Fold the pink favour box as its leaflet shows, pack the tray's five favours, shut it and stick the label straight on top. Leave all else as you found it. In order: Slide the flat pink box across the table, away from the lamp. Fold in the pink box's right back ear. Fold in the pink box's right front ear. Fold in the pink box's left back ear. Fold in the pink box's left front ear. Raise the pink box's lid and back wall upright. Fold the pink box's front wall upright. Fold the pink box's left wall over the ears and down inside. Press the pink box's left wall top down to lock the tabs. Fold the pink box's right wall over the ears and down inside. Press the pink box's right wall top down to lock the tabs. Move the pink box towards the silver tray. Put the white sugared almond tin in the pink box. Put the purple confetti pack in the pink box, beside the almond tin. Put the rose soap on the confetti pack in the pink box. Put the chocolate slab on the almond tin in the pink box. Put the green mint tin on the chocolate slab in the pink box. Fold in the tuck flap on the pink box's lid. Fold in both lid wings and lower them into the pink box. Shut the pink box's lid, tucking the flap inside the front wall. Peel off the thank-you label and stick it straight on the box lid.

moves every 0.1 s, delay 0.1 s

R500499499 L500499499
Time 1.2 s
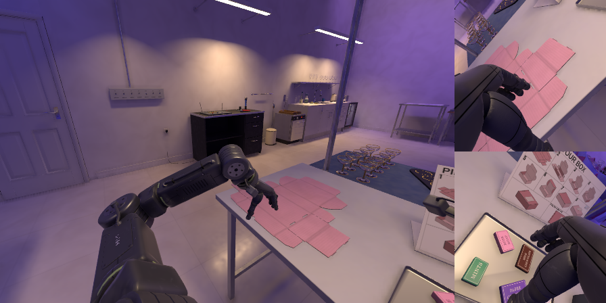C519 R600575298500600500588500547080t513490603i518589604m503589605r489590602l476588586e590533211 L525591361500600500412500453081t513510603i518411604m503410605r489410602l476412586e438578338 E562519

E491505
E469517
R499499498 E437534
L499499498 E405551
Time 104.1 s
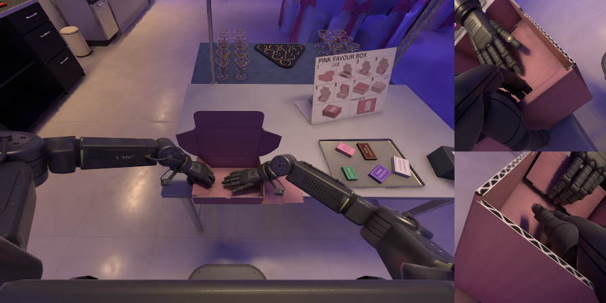C553 R517665323490599493401491512025t547587563i522620581m504629586r485622582l467603572e591609271 L473654323491600499400491497053t513484604i518419605m503419605r490421602l477431591e399572291 E500553

L497499501500500490500t500498500
L497499500500500491500t500498500
Rr500498501 L497499500500500491500
Rr500495504 L497498500500499491500t500498500
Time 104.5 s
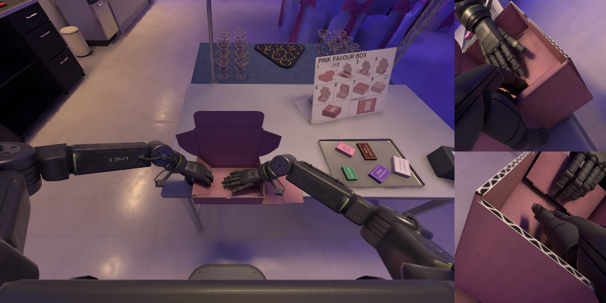C553 R517665323490599493401491512025t547587563i522620581m504629586r485622582l467603572e591609271 L472653323500600499400500498051t513482604i518419605m503419605r490421602l477430591e396574288 E500553

Rm497477518r499499501 L497498501500499491500i500504501m500501500l500494500
Rr499499500 L497497501501499491500t500496499i500506501m500503500
Rm497478517r499499499 L497498501501500493500t500496499
Rr499499499
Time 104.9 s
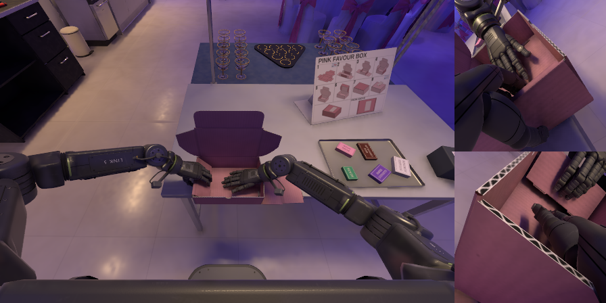C553 R517665323490599493401491512025t547587563i522620581m504629586r486621583l467603572e591609271 L472653323510599499401510497048t513480604i518421605m503419605r490421602l477425591e394576284 E500553

Rr499499499 L499500501500500498500t500498500i500505500m500502500l500501500
Rr499499498 L500500501t500498500
Li500505500m500502500l500501501
Rr499497500 Li500505500m500502500l500501500
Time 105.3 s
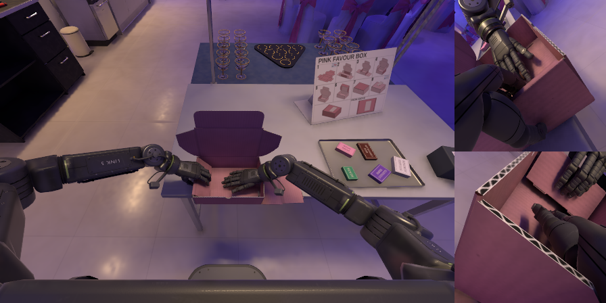C553 R517665323490599493401491512025t547587563i522620581m504629586r485622582l467603572e591609271 L471652323514599500401514497042t513476604i518422605m504421605r490421602l477425591e393578283 E500553

Rr499502497 Lt500499500i499505500m500502500
Rr499503495 Lt500499500i499505500m500502500l500501500
Rr500501500 Lt500498500m500502500l500501500
Rr501501501 Li500505501m500502500
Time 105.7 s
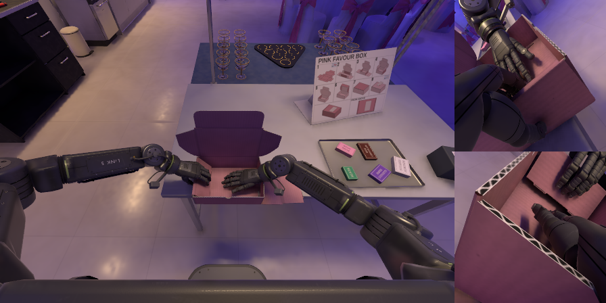C553 R517665323491599493401492512025t547587563i522620581m504629585r484623578l467603572e591609271 L472652323514599500401514497039t513475604i518424605m504422605r490421602l477426591e393578283 E500553

Rr501499504 Lm500503500
Lt500499499i500505500l499501500
Li500505500
hold
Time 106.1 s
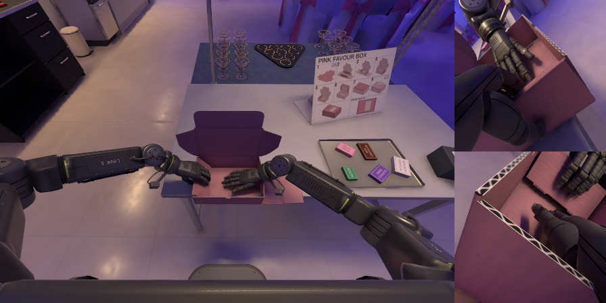C553 R517665323491599493401492512025t547587563i522620581m504629585r485623581l467603572e591609271 L472652323514599500401514497037t513474603i518425606m504424605r490421602l477428592e393578283 E500553

Lt500499500
Rm496477518
Rr500499501
hold
Rr500498502
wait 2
Rr501499502
hold
Rr501498502
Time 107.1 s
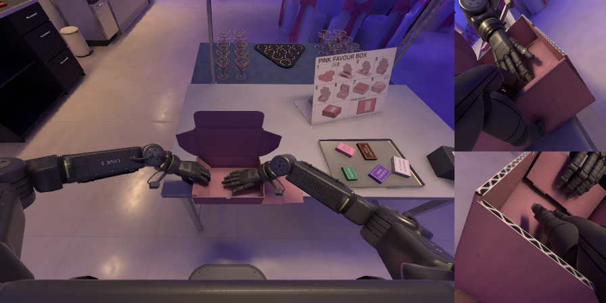C553 R517665323491599493401491512025t547587563i522620581m504629585r485622581l467603572e591609271 L472652323514599500401514497037t513474603i518425606m504424605r490421602l477428592e393578283 E500553

Rr501497503
hold
Rm497476518r500498501
hold
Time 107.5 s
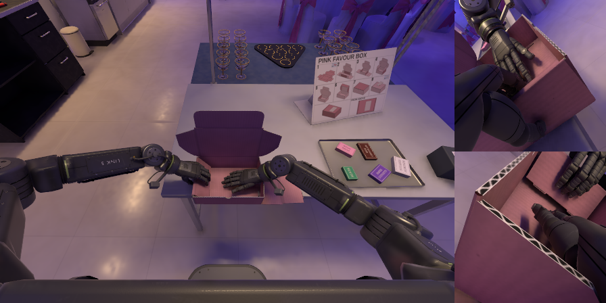C553 R517665323490599493401491512025t547587563i522620581m504629585r485622582l467603572e591609271 L472652323514599500401514497037t513474603i518426606m504424605r490421602l477428592e393578283 E500553

hold
Rr500500501 L500503500
Rm497477518r500501500 L499506500500500501500l500501500
Rr500499501 L499508500500500502500t500499500
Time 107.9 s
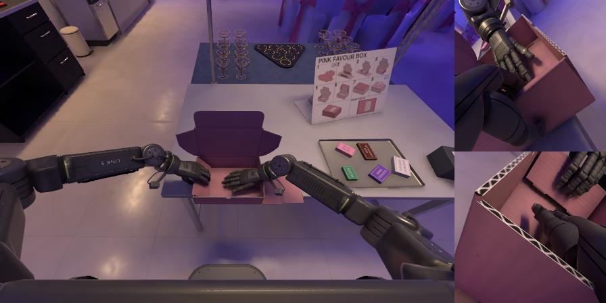C553 R517665323490599493401491512025t547587563i522620581m504629585r485622581l467603572e591609271 L471652323514599500401514497036t513474603i518426606m504424605r490421602l477428592e393578283 E500553

Rr500498502 L500509501i500504500
L501509500500500502500t500499500m500501500
Rr500498503 L501508500500500502500t500498500i500505500m500502500r500501500
Rm497477519 L501506500500500502500t500496499l500501500
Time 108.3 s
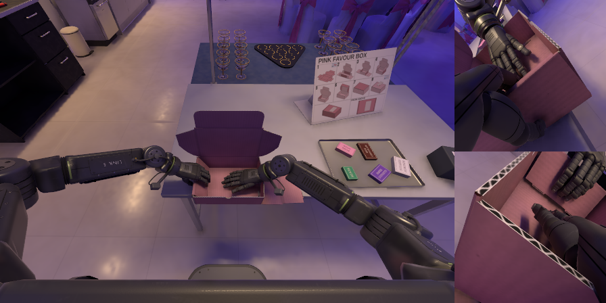C553 R517665323490599493401491512025t547587563i522620581m504629585r485622582l467603572e591609271 L471655323512599500401512497034t513473603i518427605m504425605r490421602l477429592e394579284 E500553

Rr500498502 Lt500495499i500506500m500502500
Lt500493498i500506500m500503500r500501500l500501500
Lt501492498i500506500l500501500
Rm497478518 Lt501491497i499506499m500503499r500502500l500501500
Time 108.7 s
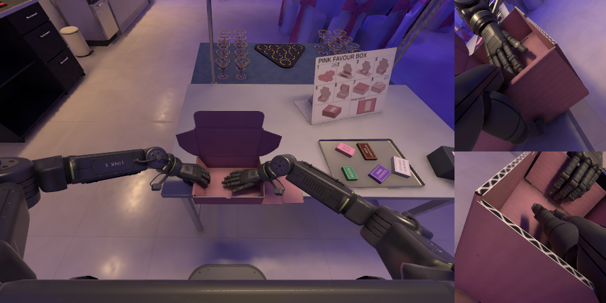C553 R517665323490599493401491512025t547587563i522620581m504629586r485621582l467603572e591609271 L471656323511599500401511497029t513471603i518431605m504428605r490422602l477430592e395579284 E500553

Lt501490497i499506500m500503500l500502500
Lt501489496i500506499r500502500
Rr500498502 Lt501488496i500507500m500502500r500502500l500502500
Rm497478517 Li500508501m500509501r500512500l500512500
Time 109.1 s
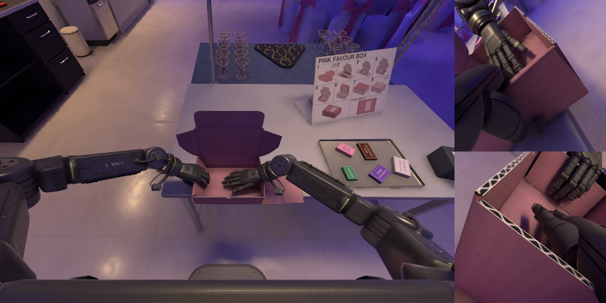C553 R517665323490599493401491512025t547587563i522620581m504629586r485621582l467603572e591609271 L471656323511599500401511497025t513470603i518433605m504431605r490425602l477432592e395579284 E500553

Lm498506502r498510501
Rr500498503 Lr497507502l500511500
Rm497477517 Lt501487495i500506500m499503501r498507502l500512499
Li500504499m500502500r498506502
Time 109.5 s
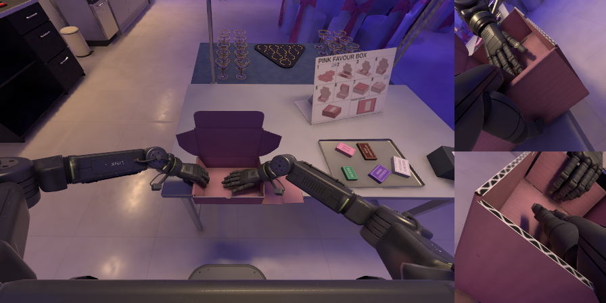C553 R517665323490599493401491512025t547587563i522620581m504629585r485622582l467603572e591609271 L471656323511599500401511498024t513471603i518435607m502434608r487434604l476439592e395579284 E500553

Rr499498502 Lr499507501l501511499
Rm497477518r499499501 Lt502485495i501503500r500510500
Li500504500
hold
Rr500498502
Li500505500
hold
Li500506500
hold
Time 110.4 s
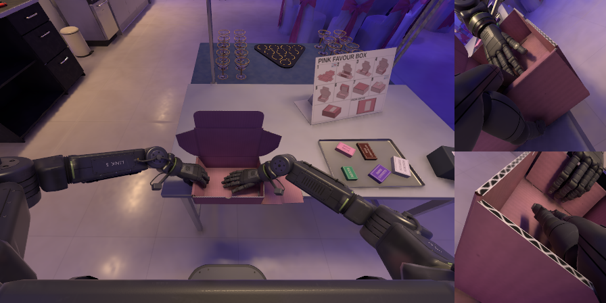C553 R517665323490599493401491512025t547587563i522620581m503629585r485622582l467603572e591609271 L472656323511599500401511499024t513473604i518437607m502435607r486438606l476441592e395579285 E500553

hold
L498501501
Rm497477519 L498500501499498499500
L498499501499498498500
L498498501500498497500
L498497501
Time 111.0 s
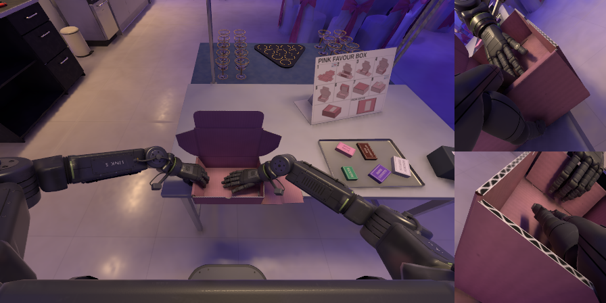C553 R517665323491599493401491512025t547587563i522620581m504629585r485622582l467603572e591609271 L471655323511599499401511498024t513473604i518438607m502435607r486438606l476441592e394579284 E500553

Rm497477518 L498496501500498497500
Rm497478518 L498496501500499497500
L498495501500499497500
Rm497477518 L498494500500498497500
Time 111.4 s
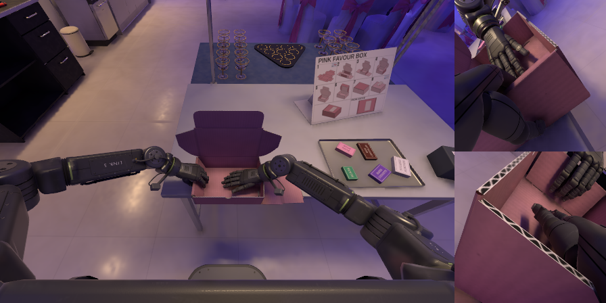C553 R517665323490599493401491512025t547587563i522620581m504629585r485622582l467603572e591608271 L471655323514599499401514498023t513472604i518438607m502436607r486438606l476441592e394579283 E500553

L498493500501498497500
hold
Li500505500
L499496501i500506500
